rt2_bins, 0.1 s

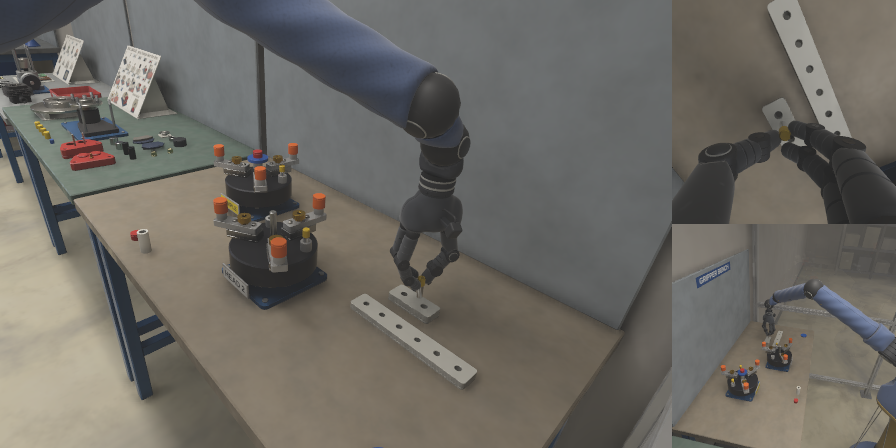R 471 -1070 81, 1 0 -100, -38 92 0, 3, tips 0 -15 176, 15 14 179, -15 7 177. Base. Camera -199 -1002 540, 87 13 -48, 18 -98 5

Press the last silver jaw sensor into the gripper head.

0 133 143 138 129 129 128 255 128 128 128 128 128 128 128 128 128 128 128 128
